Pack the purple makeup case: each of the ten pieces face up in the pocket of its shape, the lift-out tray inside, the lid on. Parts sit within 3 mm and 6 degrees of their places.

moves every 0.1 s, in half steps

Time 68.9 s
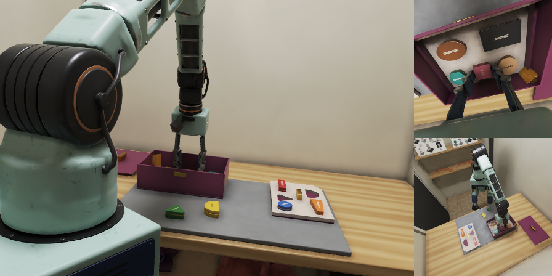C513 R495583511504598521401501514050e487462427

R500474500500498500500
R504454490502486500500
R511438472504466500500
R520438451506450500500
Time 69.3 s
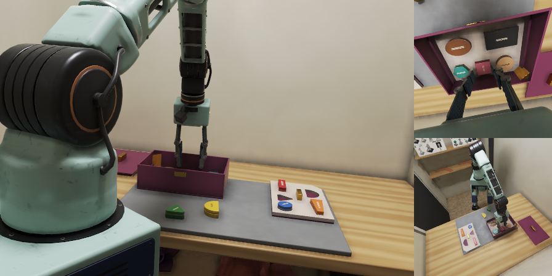C513 R496574508501597523400501502050e490456420

R526450437506440502500
R528468429504436504500
R528482427504436504500
R526492431504436504500
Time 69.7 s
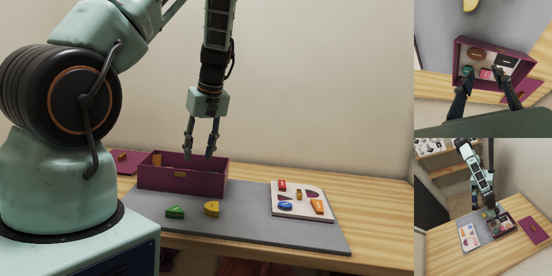C513 R502566494490596525410501457050e504449404

R526498431504436506500
R526500429504436506500
R528502429502436506500
R528506429502436506500
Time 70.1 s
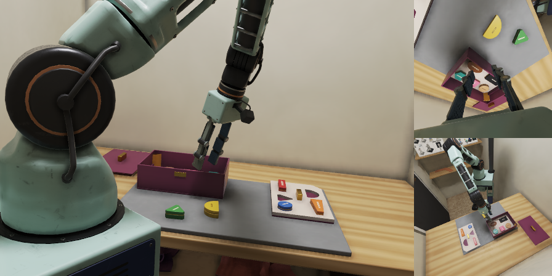C513 R507565478476595519441501420050e519452391

R528514427502436508500
R528524425500438508500
R526536429500442506500
R518542447500454504500
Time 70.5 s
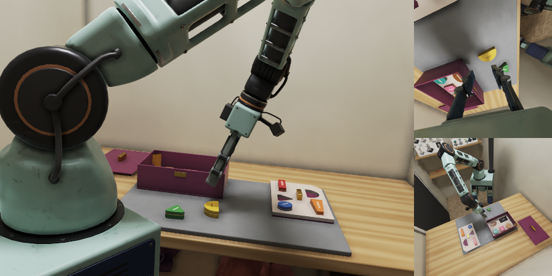C513 R513570462465593506483500401050e530461382

R511542468500468502500
R506530486498482502500
R502514496
hold
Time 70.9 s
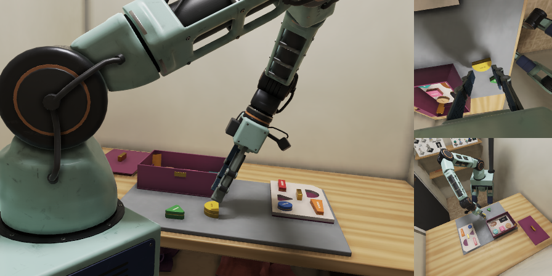C513 R515577458462593500499500400050e534466383

hold
R500500500500500500526
R500504500
R502512500
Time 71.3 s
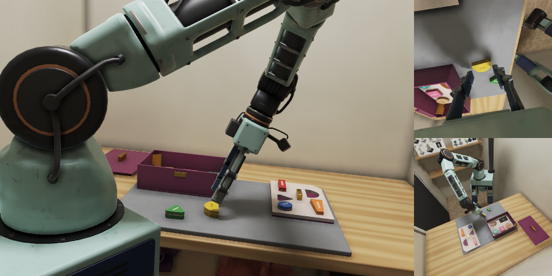C513 R515578458463593500499500400061e534467383

R500518500e508514500
R500524500
R500524500
R500522502
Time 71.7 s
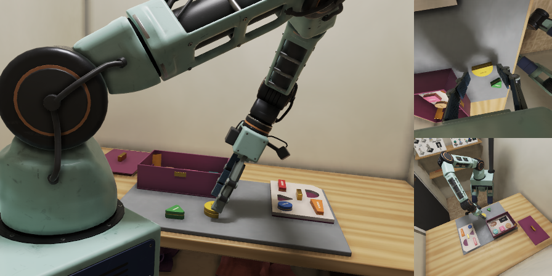C513 R515582458462593500499499400076e535470384

R500518500
R500510500
hold
hold
hold
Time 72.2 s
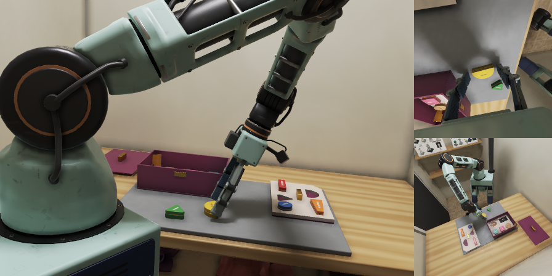C513 R515584458462593500499500400076e536471385

R500500498500500500472
hold
hold
hold
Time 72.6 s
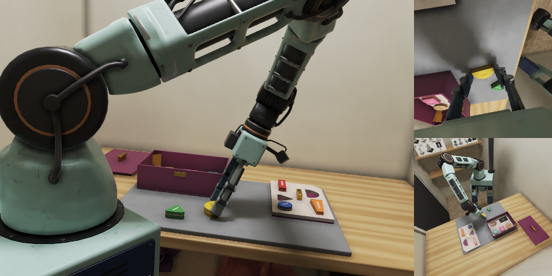C513 R515584458462593500499500400059e536471385

hold
hold
R502492502500504500500
R504478504500510500500
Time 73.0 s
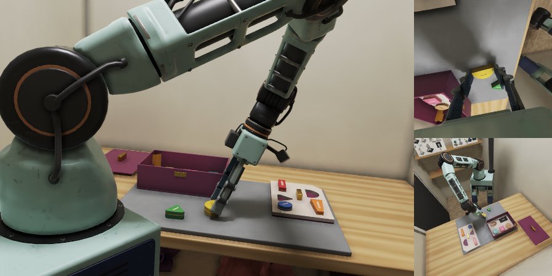C513 R515584458462593500498500400059e536471384

R512466508500524500500
R524462515500542500500
R537466523500554502500
R545474527500560502500
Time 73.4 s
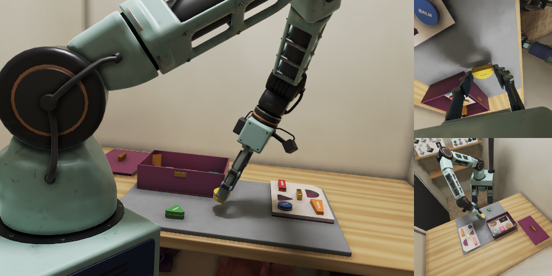C513 R521576462464593513464499407059e533464380

R547482529500564500500
R545486527500564498500
R543492525500564500500
R543494525500564500500
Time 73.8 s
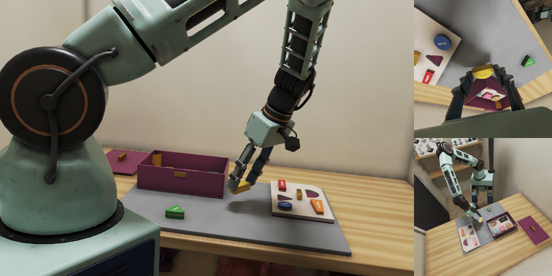C513 R531573467475593528424499435059e530459378

R543496525500564500500
R539498523500564498500
R539500523500564498500
R539498523500564498500
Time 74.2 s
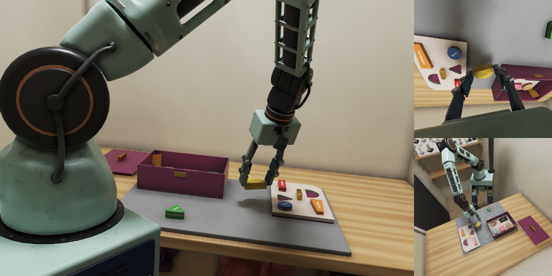C513 R539573472489593536404499472059e523453383

R541498521500564500500
R539500521500564500500
R539500521500564498500
R539500523498564498500
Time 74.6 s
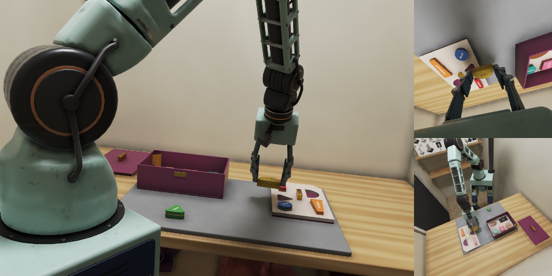C513 R549573477509592537403499526059e513449393

R539500521498564498500
R541500521500566498500
R541498521500564498500
R541500523500564498500
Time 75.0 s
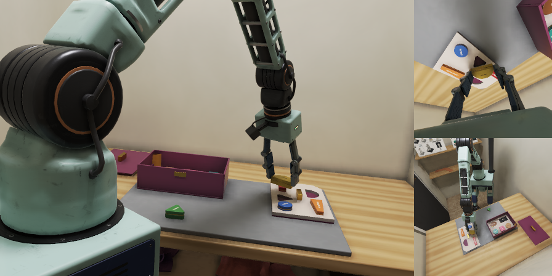C513 R558572482525592529427499568059e501450408

R541500523498564498500
R543500523498564498500
R545502525500564498500
R547506525500564498500
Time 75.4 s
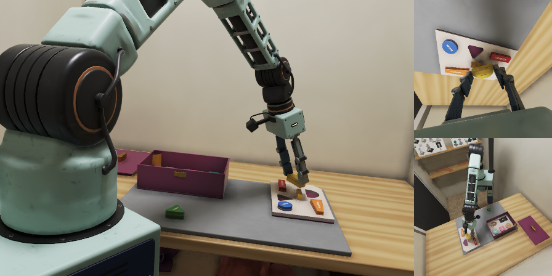C513 R567572487535593513468499595059e491459423

R547510525500562498500
R549512526500558498500
R543514523500550498500
R531516517502536500500
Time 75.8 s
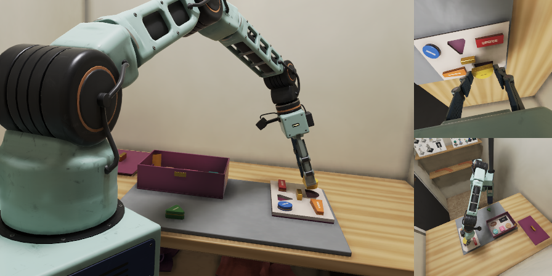C513 R576575492538593497508500600059e493478434

R518512509502522498500
R508506504
hold
hold
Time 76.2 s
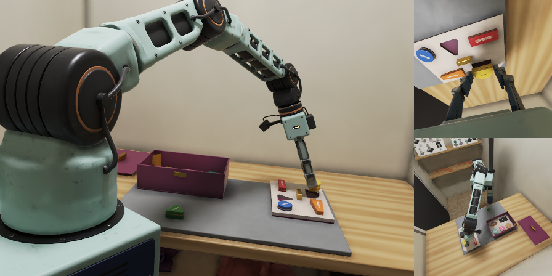C513 R578576493538592495515499599059e495484435

R500506500
R500514500
R500518498
R500516498
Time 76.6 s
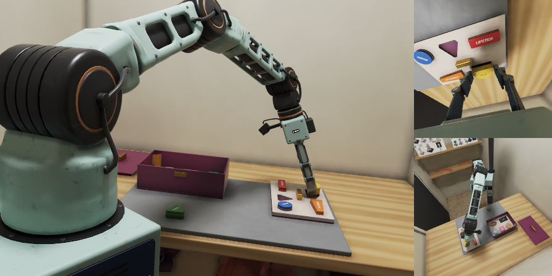C513 R578579493538592495514499599059e495486436

R500512500
R500510500
R500508500
R500508500
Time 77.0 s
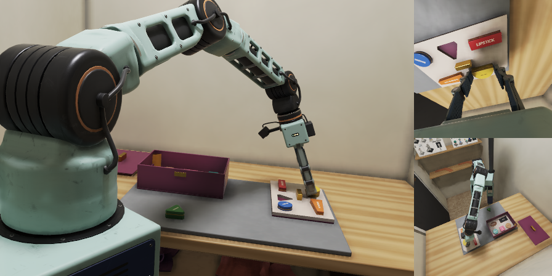C513 R578581493538592495514499599059e495487436

R500510500
R500510500
hold
R500502500
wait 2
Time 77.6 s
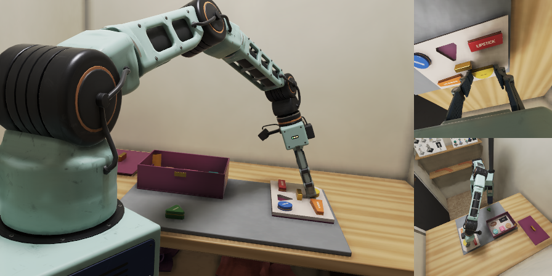C513 R578583493538592495514499599059e495488436

R500502500500500500514
R500502500500500500511
hold
hold
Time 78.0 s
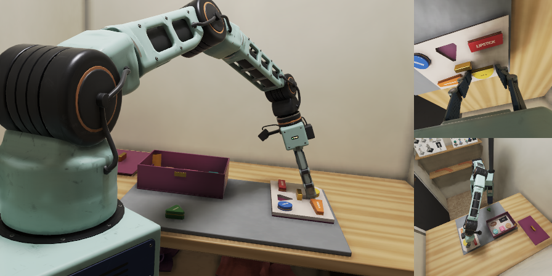C513 R578583493538592495514499599070e495488436

hold
hold
R500490500
R500472500
R488454494
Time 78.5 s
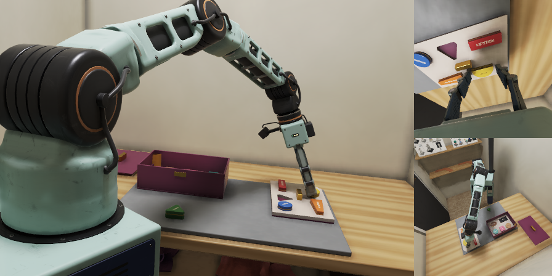C513 R578580493538592495514499599070e495486436

R466440485
R441442474500498502500
R421456462
R411474457
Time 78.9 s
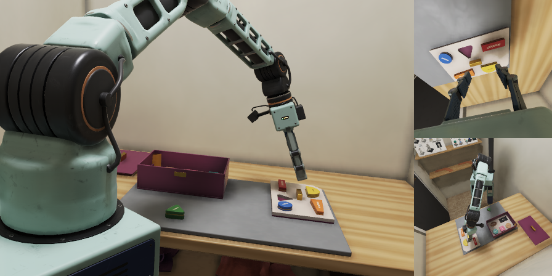C513 R566569487538593496513499599070e484469432

R405488455498498502500
R405498455
R405500455498500504500
R403500455498498504500
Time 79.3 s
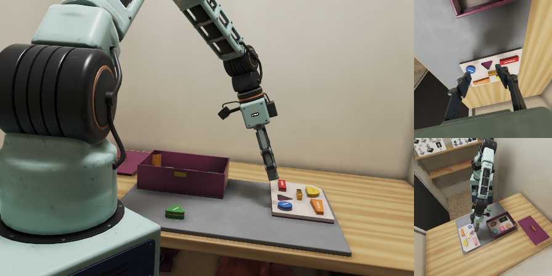C513 R545567478536593497512498599070e469455426

R405500455
R405500455498498502500
R405500455498498504500
R407500455
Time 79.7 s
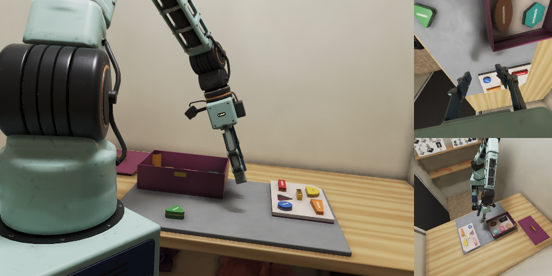C513 R524567468535594498510499600070e457446417

R407500455498500502500
R405504457498498502500
R405508455
R411516459498500504500
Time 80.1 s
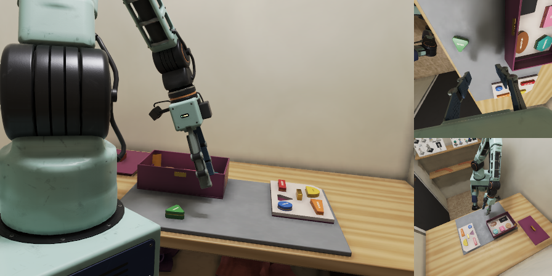C513 R503568458534594498509499600070e445440408

R419526463
R437534470498498502500
R459536479
R482526491
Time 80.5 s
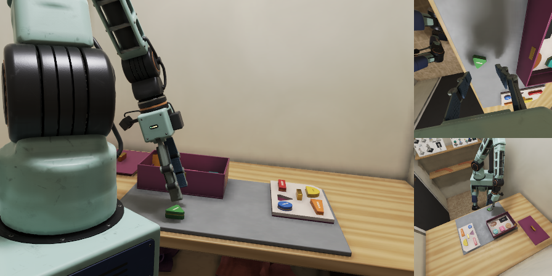C513 R489575451533594498508499600070e438440406

R494512498
hold
hold
R500510502500500500485
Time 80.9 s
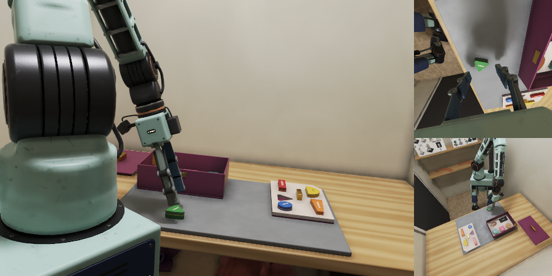C513 R489576451533595498508500600070e438441407

R500520500
R500526500
R500526500
R500522500
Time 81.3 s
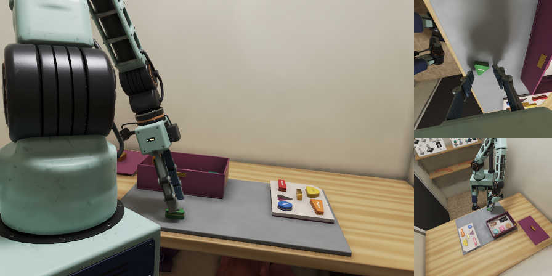C513 R489582451533594498508500600055e437444411

R500518500
hold
hold
hold
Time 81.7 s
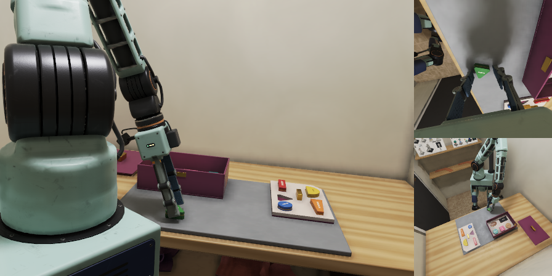C513 R489584451533594498508500600055e437445412

R500500500
R500500500500500502472
hold
hold
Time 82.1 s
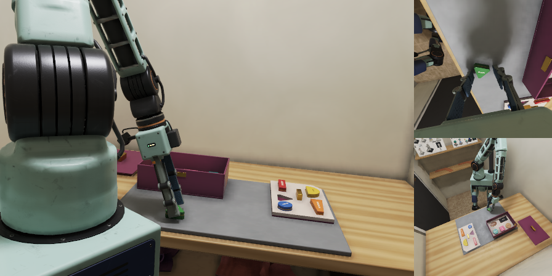C513 R489584451532595498508500600055e438445412

hold
hold
hold
hold
hold
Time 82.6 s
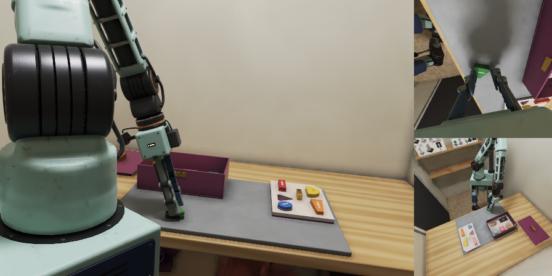C513 R489584451532595498508500600038e438445412

hold
hold
R502498502
R506486504500498498500
R518472507500496498500
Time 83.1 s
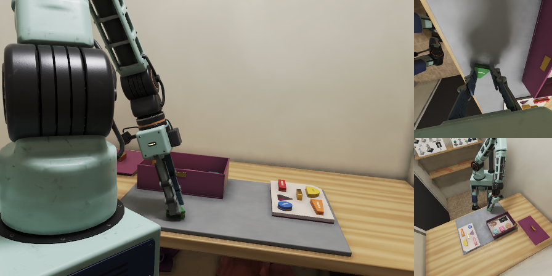C513 R489583452532595498507500600037e438444412

R545468521500492500500
R573472534500488500500
R591482541500486500500
R597490543500482500500
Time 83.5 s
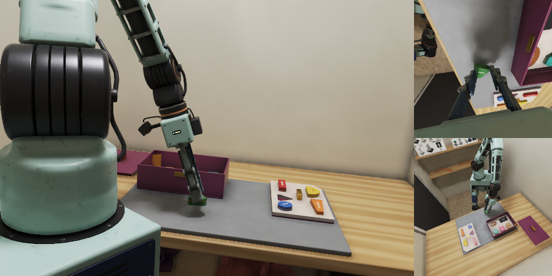C513 R503577458533595500499500600037e448443413

R599496545500478500500
R601500545502478498500
R599500545502478498500
R599500545502478500500
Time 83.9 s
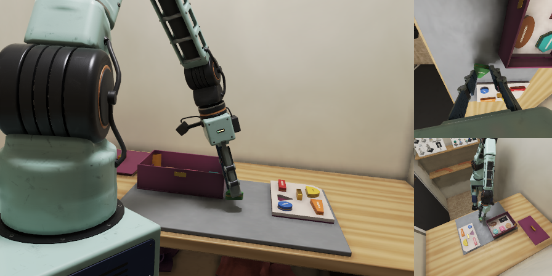C513 R526576468533594505483501599037e464446418

R599500545502480500500
R599500545502480500500
R591498543502482500500
R587498541502484500500
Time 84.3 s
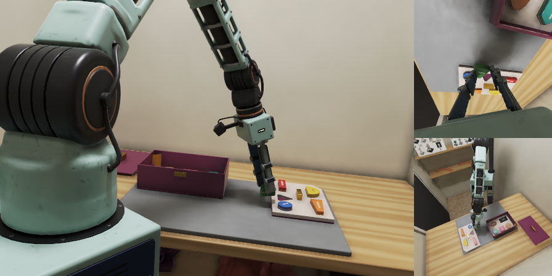C513 R547576477531595510469501595037e482452421

R567500530502490498500
R545500521502494498500
R520498511
hold
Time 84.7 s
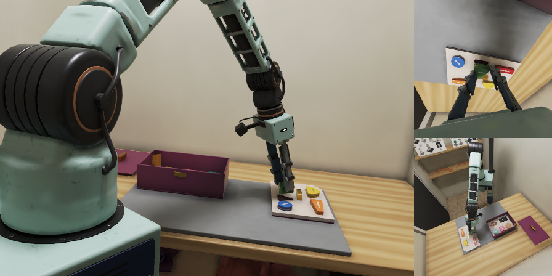C513 R558576482531594512463500593037e490457421

hold
R498500500
R500502500
R500508500
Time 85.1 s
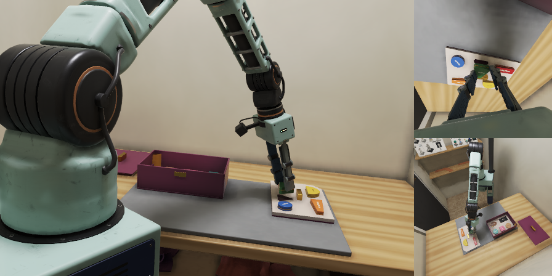C513 R558576482531594512463500593037e490457421

R500514500
R500516500
R500516500
R500514500500498500500
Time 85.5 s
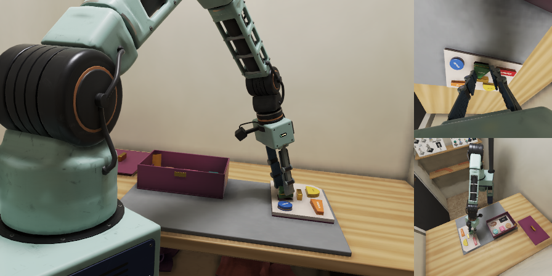C513 R558579482531594512463500593037e491459423

R500510502
R500508500
R500508500
R500510500
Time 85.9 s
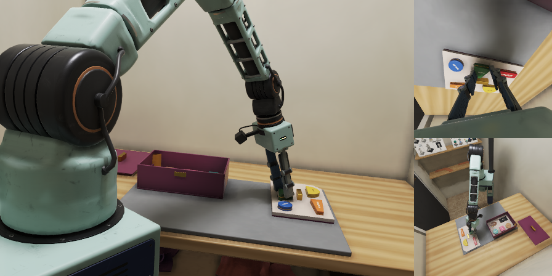C513 R558581482531594513463500593037e491460423

R500514500
hold
hold
hold
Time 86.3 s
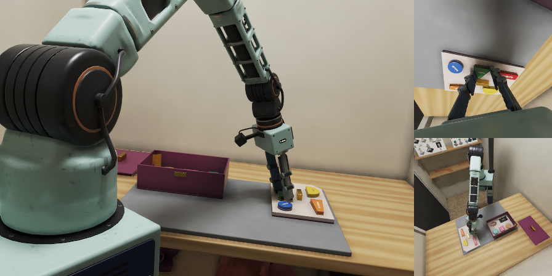C513 R558583482531594512463500593037e491461424

R500502500500500500518
hold
hold
hold
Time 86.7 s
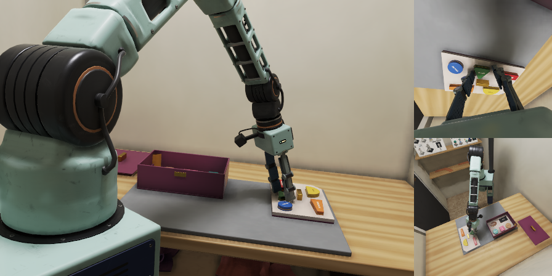C513 R558583482531594512463500593056e491461424

hold
hold
R500490500500502500500
R502476500500504500500
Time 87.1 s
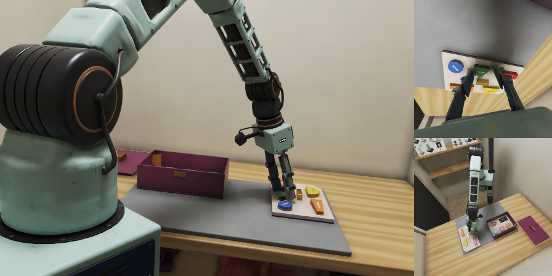C513 R558582482531594512463500593056e491460424

R510468502500518498500
R524470503502538496500
R532480507502550494500
R536488507500552494500
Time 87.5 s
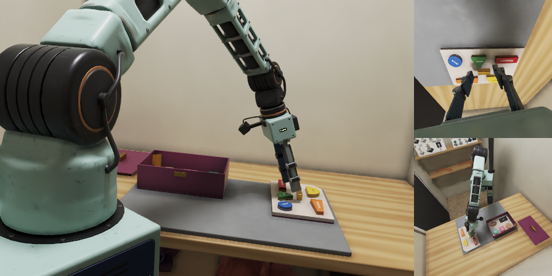C513 R563576483536593503492500600056e487462427

R534494507500546494500
R528496505500534494500
R520498503500520496500
R508500502500508498500
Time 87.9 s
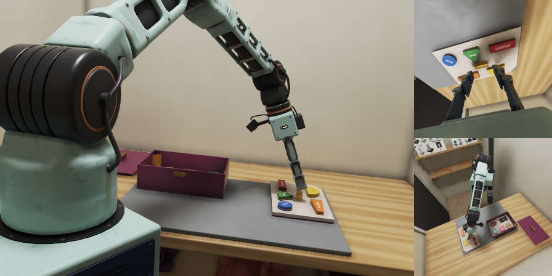C513 R569575484538592495514500599056e486471432

hold
R500500500
hold
R500504500
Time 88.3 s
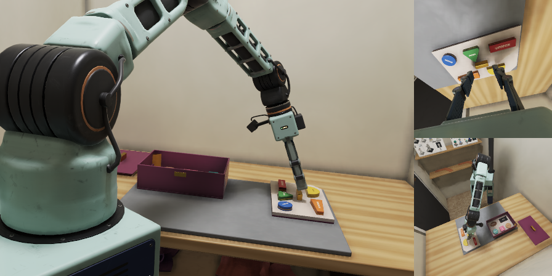C513 R569575484539592495514500599056e486471432

R500514500
R500524500
R500528500
R500524500
